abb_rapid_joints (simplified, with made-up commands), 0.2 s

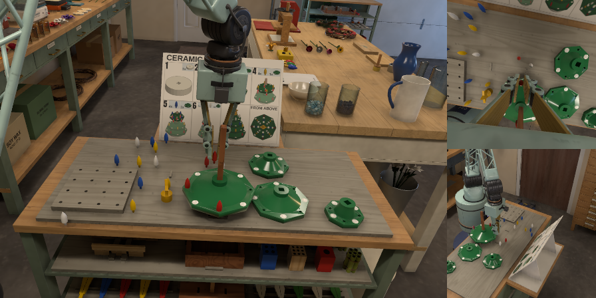R joints 40 20 114 2 46 -44, 527 -399 113, 1 2 -100, 5 -100 -2, 13. Torso joints 5. Camera -282 -390 613, 85 -3 -52, 0 -100 6
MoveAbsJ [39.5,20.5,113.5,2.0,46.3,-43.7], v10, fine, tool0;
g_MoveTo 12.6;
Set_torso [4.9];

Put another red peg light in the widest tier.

MoveAbsJ [39.8,20.7,113.6,0.3,45.6,-40.7], v80, fine, tool0;
g_MoveTo 9.0;
